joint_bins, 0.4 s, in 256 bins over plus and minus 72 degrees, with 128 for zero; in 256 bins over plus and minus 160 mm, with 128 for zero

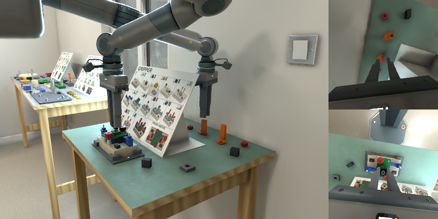R joints 81 9 -124 128 -121 69 -53, 332 -19 101, 0 0 -100, 0 100 0, 23. L joints 74 -6 -100 48 -97 73 -9, 685 -84 92, 0 0 -100, -91 -41 0, 26. Torso joints 916. Base. Camera -1 -801 367, 55 80 -25, 83 -56 0

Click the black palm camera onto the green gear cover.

127 128 127 127 127 128 128 23 128 128 128 128 128 128 128 52 128 128 128 128
